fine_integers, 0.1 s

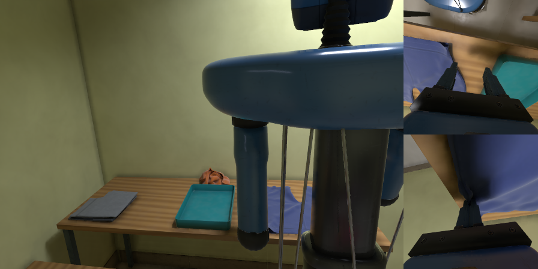R 662 -301 27, 50 1 -86, -1 100 0, 4. L 336 225 112, 17 0 -99, 0 100 0, 60. Base. Camera -696 204 746, 95 20 -25, 19 -98 -7
66216,-30064,2707,-81,26127,55,392,33598,22508,11212,-21,29700,67,6015,0,0,0

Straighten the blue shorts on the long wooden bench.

66229,-30061,2577,-77,26126,36,2992,33603,22492,11220,-20,29700,69,6015,7,9,0
